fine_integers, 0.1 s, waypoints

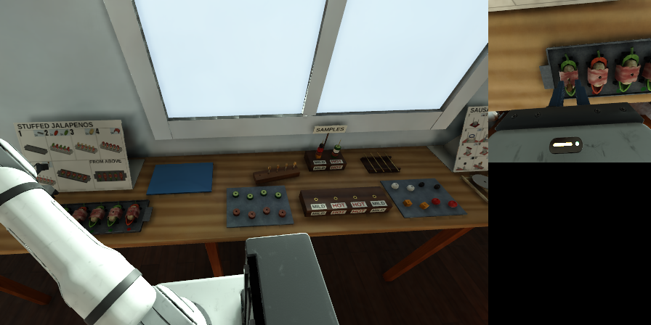R 576 -436 889, 0 0 -100, -100 3 0, 20. Base. Head -96 45. Camera -85 69 1573, -7 -70 -71, -99 10 0
57588,-43623,88853,21829,-22559,14,2026,0,0,0,-16733,7836

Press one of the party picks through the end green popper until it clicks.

57552,-43584,88896,21860,-22563,5,2560,78,-1,1,-16603,7843
